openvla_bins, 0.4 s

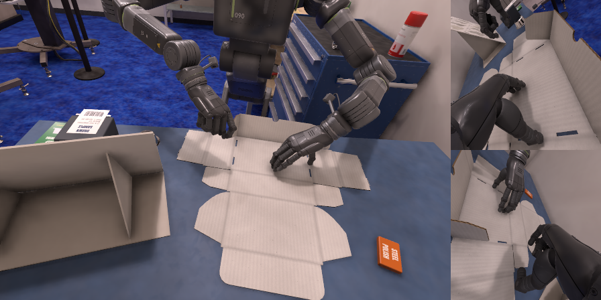R -29 -40 641, -7 85 53, 79 37 -49, 32, tips 15 14 109, 16 78 109, 6 43 74, -10 40 66, -22 39 60. L 200 36 693, -10 74 67, 99 0 15, 96, tips 15 10 122, 21 -106 124, 4 -106 125, -13 -107 122, -28 -104 102. Base. Camera 503, 8 -72 -69

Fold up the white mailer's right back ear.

113 195 126 123 124 131 74 129 128 126 128 129 128 128 128 128 128 128 129 128 128 128 128 128 128 128 128 128 229 128 128 128 128 128 128 128 128 128 128 128 128 128 128 128 128 128 128
